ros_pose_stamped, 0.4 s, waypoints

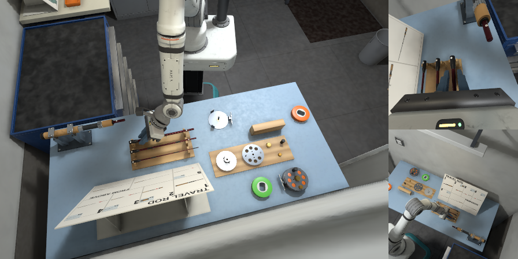R 555 -188 55, 27 -61 -74, -96 -24 -15, 19. Base. Camera 870 23 866, -41 0 -91, -1 100 1
pose: {position: {x: 0.5548, y: -0.1881, z: 0.0555}, orientation: {x: 0.720, y: -0.595, z: 0.320, w: 0.159}}
gripper: {position: 0.0187}
base: {forward: 0.0000, left: 0.0000, turn_left: 0.000}

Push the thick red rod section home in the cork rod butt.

pose: {position: {x: 0.5547, y: -0.1883, z: 0.0556}, orientation: {x: 0.719, y: -0.595, z: 0.321, w: 0.159}}
gripper: {position: 0.0018}
base: {forward: 0.0001, left: 0.0000, turn_left: 0.000}
